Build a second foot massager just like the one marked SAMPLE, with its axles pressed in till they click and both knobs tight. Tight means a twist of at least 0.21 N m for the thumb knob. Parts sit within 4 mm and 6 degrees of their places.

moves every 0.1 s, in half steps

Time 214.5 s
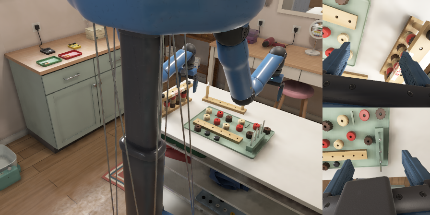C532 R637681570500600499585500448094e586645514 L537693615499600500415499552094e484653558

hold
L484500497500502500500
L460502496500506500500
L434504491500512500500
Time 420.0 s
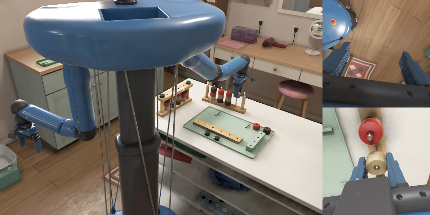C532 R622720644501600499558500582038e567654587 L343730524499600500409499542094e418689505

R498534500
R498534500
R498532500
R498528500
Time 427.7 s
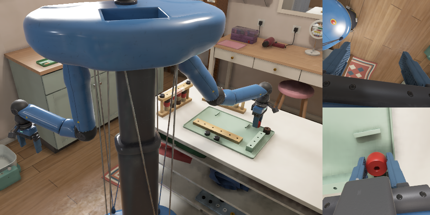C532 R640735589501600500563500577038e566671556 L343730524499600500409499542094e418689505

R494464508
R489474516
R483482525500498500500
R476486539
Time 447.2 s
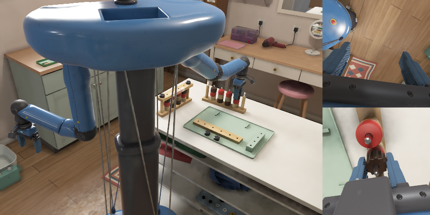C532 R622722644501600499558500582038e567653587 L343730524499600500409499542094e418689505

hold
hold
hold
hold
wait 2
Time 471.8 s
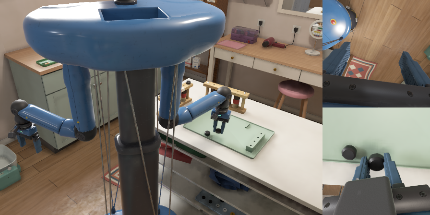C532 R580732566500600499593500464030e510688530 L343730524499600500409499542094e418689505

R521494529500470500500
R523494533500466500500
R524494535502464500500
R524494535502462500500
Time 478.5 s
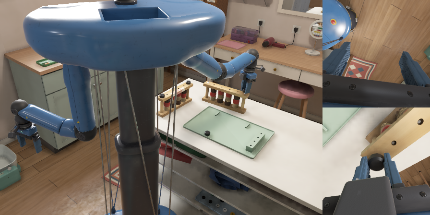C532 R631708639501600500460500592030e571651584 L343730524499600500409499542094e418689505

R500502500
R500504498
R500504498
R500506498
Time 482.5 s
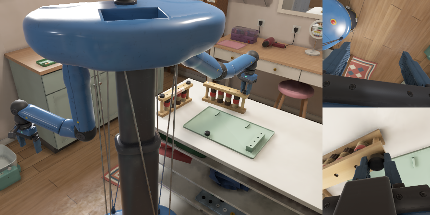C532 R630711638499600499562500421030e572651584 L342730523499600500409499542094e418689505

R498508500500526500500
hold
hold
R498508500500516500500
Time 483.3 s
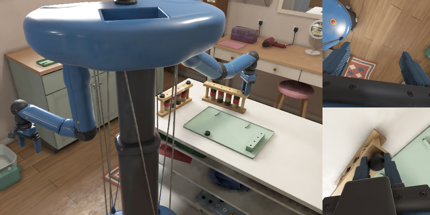C532 R630711638499600500516500401030e572651584 L343730524499600500409499542094e418689505

R500506502500576500500
R498508502500578500500
R498508502500578500500
R498508502500578500500
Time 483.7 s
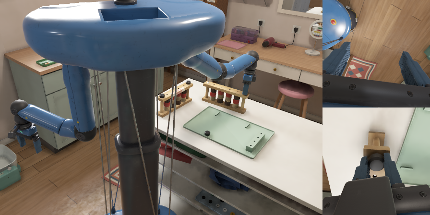C532 R630711639499600501459500409030e572651584 L342730523499600500409499542094e418689505

R498508502500578500500
R498508502500578500500
R498508502500578500500
R498508502500578502500
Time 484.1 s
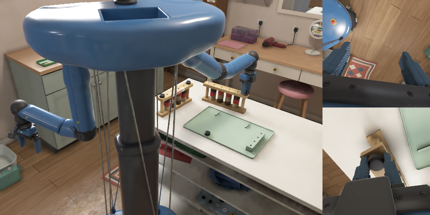C532 R630711639500600501415500447030e572651584 L342730523499600500409499542094e418689505

R498508502500578502500
R498508502500578500500
R498508502500578500500
R498508502500578500500
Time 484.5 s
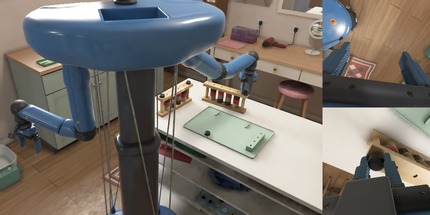C532 R631711639500600501400500503030e572651584 L342730523499600500409499542094e418689505

R500508502500574500500
R500508502500560500500
R500508500500544500500
R500506500500524500500
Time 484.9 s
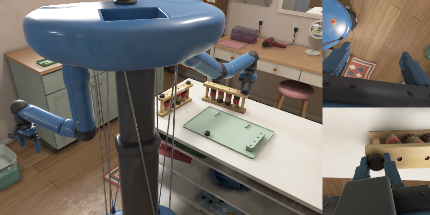C532 R631711639501600501411500547030e572651584 L342730523499600500409499542094e418689505

hold
R500506502500502500500
hold
R500506502500500500514
hold
R500504502
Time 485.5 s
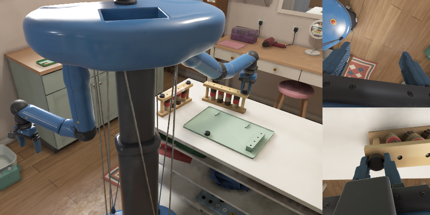C532 R631711639501600500413500550030e572651584 L342730523499600500409499542094e418689505

hold
hold
hold
R500500498500498500500
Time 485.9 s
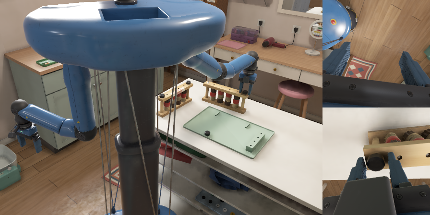C532 R631712639501600500413500550044e572651584 L343730524499600500409499542094e418689505

R500498498500480500500
R500500500500454500500
R500500500500428500500
R500500500500408500500
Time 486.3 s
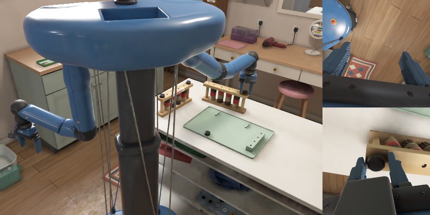C532 R631711639501600501402500519044e572651584 L343730524499600500409499542094e418689505

R500500500500400500500
R500500498500398502500
R500498498500398502500
R500498500500398500500
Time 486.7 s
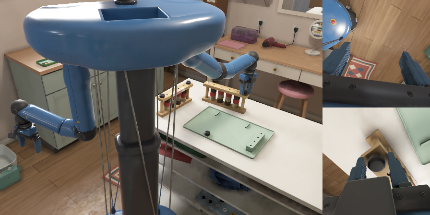C532 R630711639499600501417500445044e572651584 L343730524499600500409499542094e418689505

R500498500500398500500
R498500500500398500500
R498500500500398500500
R498500500500398500500
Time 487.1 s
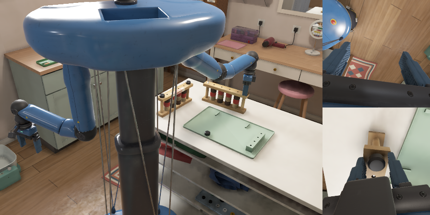C532 R630712639499600500480500402044e571652584 L343730524499600500409499542094e418689505

R500498500500398500500
R500498500500398500500
R500498500500396500500
R500500498500396500500
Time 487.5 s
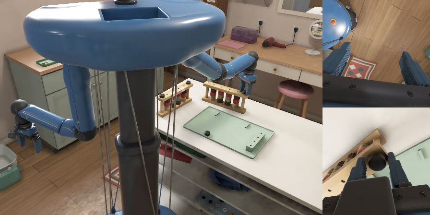C532 R630711638499600500556500417044e571652584 L343730524499600500409499542094e418689505

R500500498500398500500
R500500500500398500500
R502500500500398500500
R502500500500398500500
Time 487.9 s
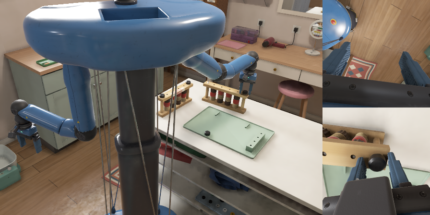C532 R630711638500600499598500481044e572652584 L343730524499600500409499542094e418689505

R500500498500398500500
R500500498500398500500
R500500500500398500500
R498498502500398500500
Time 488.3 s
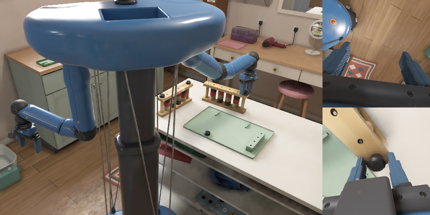C532 R631712638500600499583500556044e572651584 L343730524499600500409499542094e418689505

R498498500500398498500
R498500500500398498500
R498500500500398500500
R500498500500402500500
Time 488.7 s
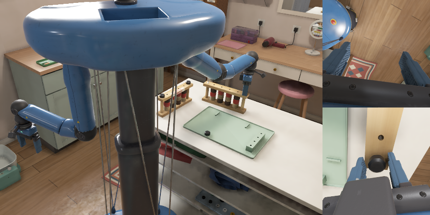C532 R631711638501600500519500598044e571652584 L343730524499600500409499542094e418689505

R502498498500420500500
R500500498500442500500
R500500500500470500500
R500500500500490500500
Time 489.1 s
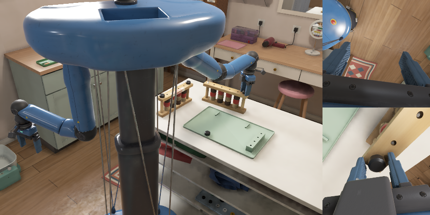C532 R631711638501600500475500597044e571652584 L343730524499600500409499542094e418689505

R500498500
hold
R500500500500502500460
R500500500500500500460
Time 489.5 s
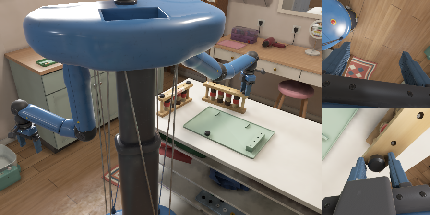C532 R631711638501600500474500597044e571652584 L343730524499600500409499542094e418689505

R500498500500500500460
hold
R500500500500500500462
hold
hold
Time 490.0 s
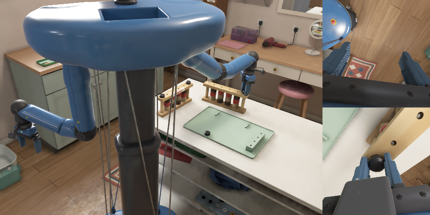C532 R631711638501600500474500597031e571651584 L343730524499600500409499542094e418689505

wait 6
R500504500
R500506500500504500500
R500506500500518500500
R500506500500538500500
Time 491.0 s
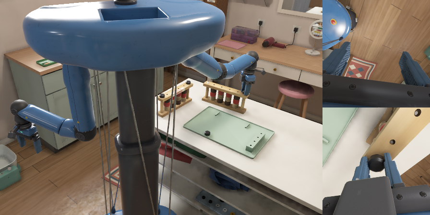C532 R631711638501600500484500599031e572651584 L342730523499600500409499542094e418689505

R500506500500562500500
R500506500500580500500
R500506500500586500500
R502508500500588500500
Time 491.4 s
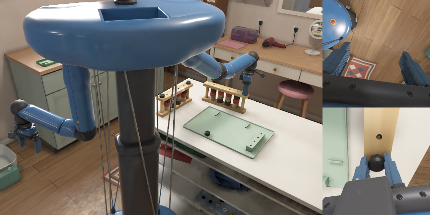C532 R631711638501600500542500591031e572651584 L342730524499600500409499542094e418689505

R502506498500590500500
R500506498500590500500
R500506498500588500500
R500506498500588500500
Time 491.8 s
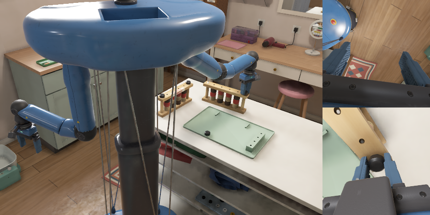C532 R631711638501600499589500545031e572651584 L343730524499600500409499542094e418689505

R500506498500590500500
R500506498500590500500
R500506498500588500500
R500506498500588502500
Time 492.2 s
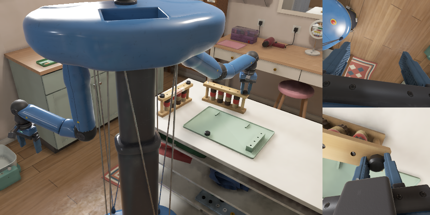C532 R630711638500600499598500480031e572651584 L343730524499600500409499542094e418689505

R500506498500588502500
R500506498500590500500
R498506498500590500500
R498506498500588502500
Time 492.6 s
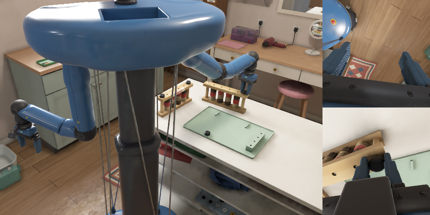C532 R630711638500600500564500423031e572651584 L343730524499600500409499542094e418689505

R498504498500588502500
R496504498500590500500
R496504498500588500500
R496504500500588502500
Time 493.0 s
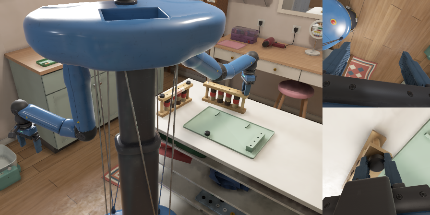C532 R630711638500600500503500400031e571652584 L343730524499600500409499542094e418689505

R496504500500590502500
R496504500500590502500
R496504500500588500500
R498504500500588500500
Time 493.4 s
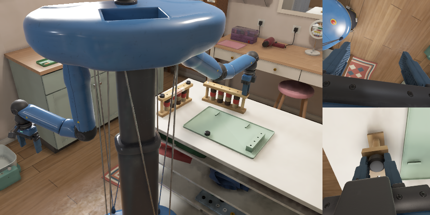C532 R630711639500600500440500420031e571652584 L343730524499600500409499542094e418689505

R498504502500588502500
R498504502500586500500
R498504502502570500500
R498504502502550500500
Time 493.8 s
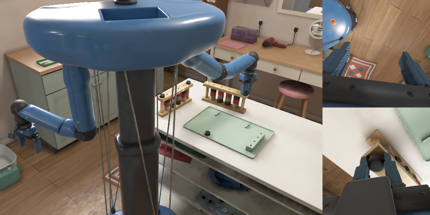C532 R630712639500600501406500465031e572651584 L343730523499600500409499542094e418689505

R498504502500528500500
hold
hold
R498506502500512500500
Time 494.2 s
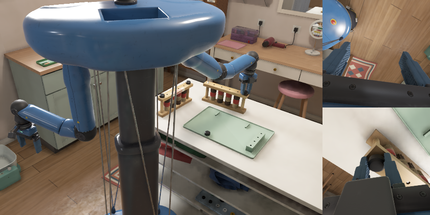C532 R630712639500600501403500474031e572651584 L343730523499600500409499542094e418689505

R498506502500524500500
R498506502500538500500
R500504502500548500500
R500504502500552500500
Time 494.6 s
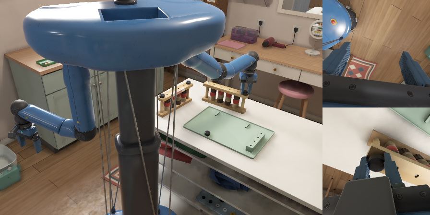C532 R631712639500600501400500504031e572651584 L342730523499600500409499542094e418689505

R500504502500552500500
R498504504500552500500
R498504504500550500500
R500504504500542500500
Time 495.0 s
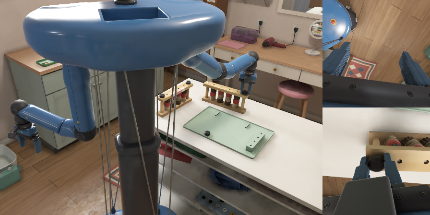C532 R631712639500600500409500541031e572651584 L343730523499600500409499542094e418689505

R500506502500530500500
R500506502502516500500
hold
R500506504500502500500
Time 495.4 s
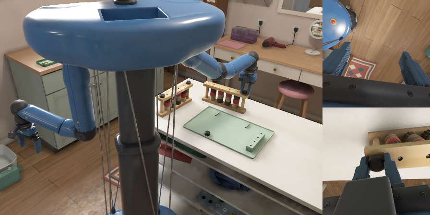C532 R631712639500600501413500550031e572651584 L342730523499600500409499542094e418689505

hold
hold
R500504502500500500515
R500502502500500500513
hold
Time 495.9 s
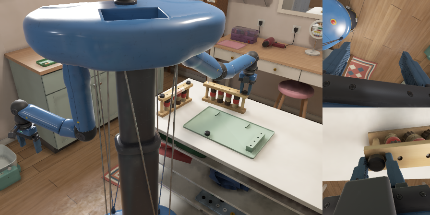C532 R631712639500600500413500550043e572651584 L343730524499600500409499542094e418689505

hold
hold
R500498500502496500500
R500498500502478500500
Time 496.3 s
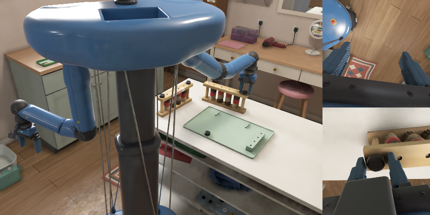C532 R631712639500600501412500547044e572651584 L343730524499600500409499542094e418689505

R500500500500456498500
R498500500500430498500
R498500498500408500500
R500500498500400500500
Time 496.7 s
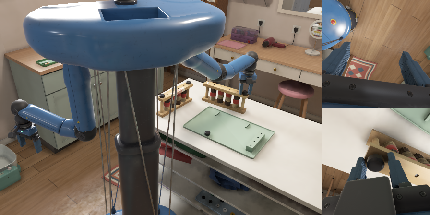C532 R630712639500600501400500491044e571652584 L343730524499600500409499542094e418689505

R502498500500398500500
R502498500500398500500
R500498500500398500500
R500500500500398500500
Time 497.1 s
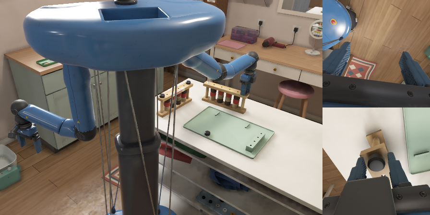C532 R630712639499600501436500423044e571652584 L343730524499600500409499542094e418689505

R500500500500398500500
R500500500500398500500
R500500500500398500500
R500500500500398500500
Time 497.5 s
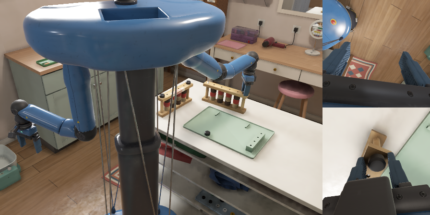C532 R630712638499600500509501400044e572652584 L343730524499600500409499542094e418689505

R498500500500398500500
R498498500500396500500
R500498500500396500500
R500498500500398500500
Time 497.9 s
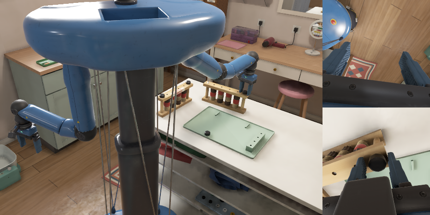C532 R630712638499600500577501437044e572651584 L343730524499600500409499542094e418689505

R500500498500398498500
R500500500500398498500
R500500500498398500500
R500498500500398500500
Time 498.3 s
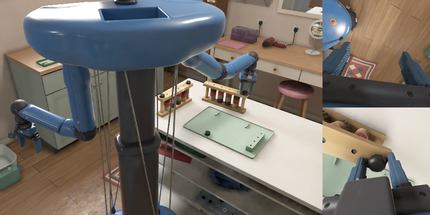C532 R630712638500600499600500510044e572651584 L343730524499600500409499542094e418689505

R500500500500398500500
R500500500500398500500
R500498500500398500500
R500500500500398500500
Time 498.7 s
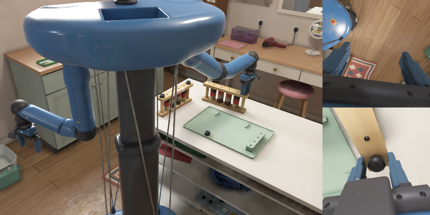C532 R631712638501600499564500577044e572651584 L343730524499600500409499542094e418689505

R500500500500398500500
R502500500500398500500
R502500500500402500500
R500498500500418500500
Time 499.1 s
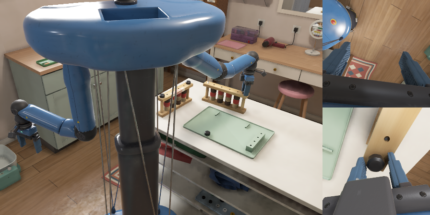C532 R631712639501600500494500600044e572650585 L343730524499600500409499542094e418689505

R500498500500442500500
R500500500500470500500
hold
hold
R500498500500500500460
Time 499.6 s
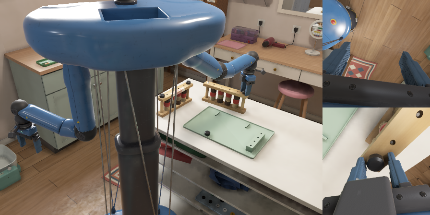C532 R631712639501600500474500597044e572650585 L343730524499600500409499542094e418689505

R500498498500500500460
R500500498500500500460
hold
R498500502502500500469
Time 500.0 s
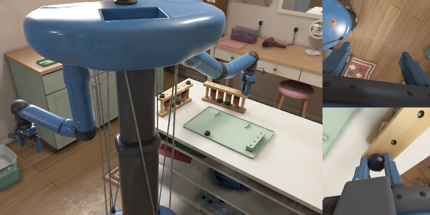C532 R631712638501600500474500597030e572651585 L343730524499600500409499542094e418689505

hold
hold
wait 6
R500502502
R500504502500506500500
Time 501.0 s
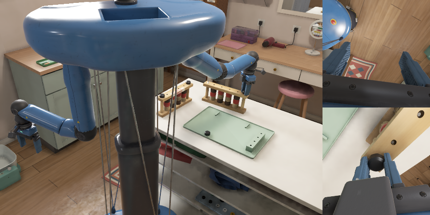C532 R631712639501600500474500597030e572651584 L343730524499600500409499542094e418689505

R500506502500538500500
R498506500500574500500
R498506500500590500500
R498506500500586500500
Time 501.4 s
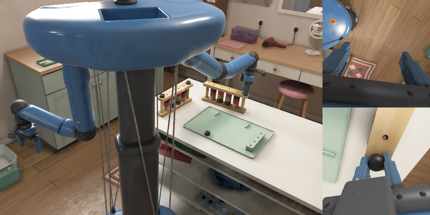C532 R631712638501600500520500598030e572651584 L343730523499600500409499542094e418689505

R498506500500554500500
hold
hold
hold
